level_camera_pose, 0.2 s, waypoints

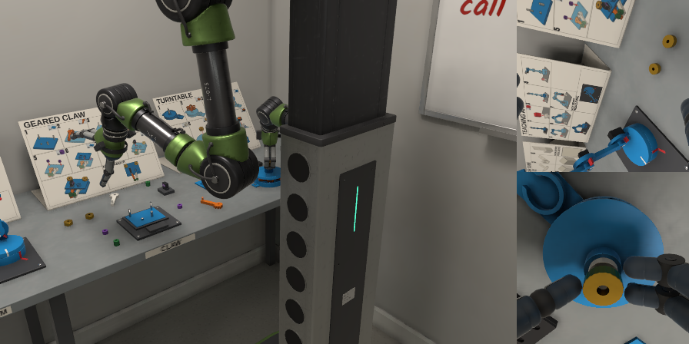R 32 630 1528, -2 100 1, 3 1 -100, 30, tips 0 -24 129, 12 23 131, -12 23 131. L -464 460 1177, -68 56 47, 46 83 -32, 126, tips 0 75 145, 12 -74 147, -12 -74 147. Base. Camera 692, 0 39 92, 100 1 0
R508657632498600501503501400030t500500500i500500500m500500500 L384615544432556547546583468126t500500500i500500500m500500500 B500500500

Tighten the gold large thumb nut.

R508657632498600501503501400021t500505500i500495500m500495500
